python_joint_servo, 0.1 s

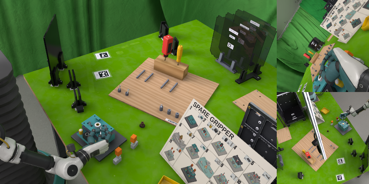R joints -21 39 61 5 55 123, 343 -469 132, 65 76 3, 76 -65 1, 0, tips 18 38 106, 19 51 107, 7 45 62, -10 43 56, -22 41 51. Torso joints 417. Base. Camera -92 -1220 1088, 48 58 -66, 78 -62 3
arm.servo_j([-0.372, 0.672, 1.070, 0.086, 0.957, 2.148])
arm.gripper.move(0.000)
arm.move_thumb(0.018, 0.038, 0.106)
arm.move_index(0.019, 0.051, 0.107)
arm.move_middle(0.007, 0.045, 0.062)
arm.move_ring(-0.010, 0.043, 0.056)
arm.move_little(-0.022, 0.041, 0.051)
torso.move(0.417)
base.move(0.000, 0.000, 0.000)

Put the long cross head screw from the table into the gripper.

arm.servo_j([-0.363, 0.665, 1.055, 0.075, 0.965, 2.150])
arm.move_thumb(0.018, 0.041, 0.105)
arm.move_index(0.020, 0.046, 0.104)
arm.move_little(-0.021, 0.041, 0.051)
